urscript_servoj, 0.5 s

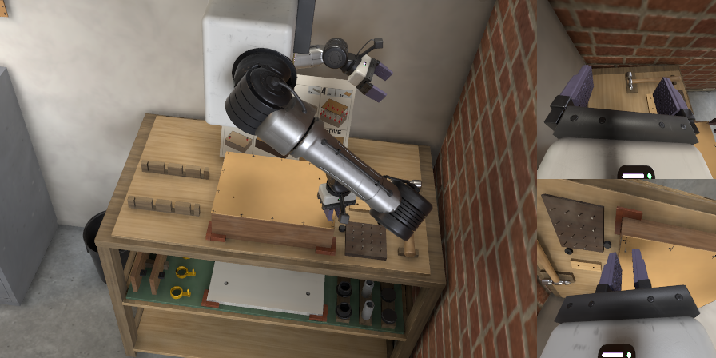R joints 61 12 -128 107 45 -64 5, 248 -26 173, 0 0 -100, -93 -37 0, 20. L joints -31 14 16 136 32 -44 164, 352 324 373, 89 -13 -44, -18 -98 -6, 94. Torso joints 609. Base. Camera 130 -1105 1416, -5 69 -73, 99 12 5
servoj([1.0633, 0.2089, -2.2295, 1.8758, 0.7804, -1.1108, 0.0867]) # right
rq_move(201) # right
servoj([-0.5435, 0.2456, 0.2723, 2.3734, 0.5643, -0.7664, 2.8576]) # left
rq_move(0) # left
set_torso([0.609])
set_base([0.000, 0.000, 0.0000])

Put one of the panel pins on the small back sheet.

servoj([1.0579, 0.2139, -2.2290, 1.8849, 0.7704, -1.1182, -0.2612]) # right
rq_move(190) # right
servoj([-0.5428, 0.2464, 0.2723, 2.3722, 0.5649, -0.7658, 2.8574]) # left
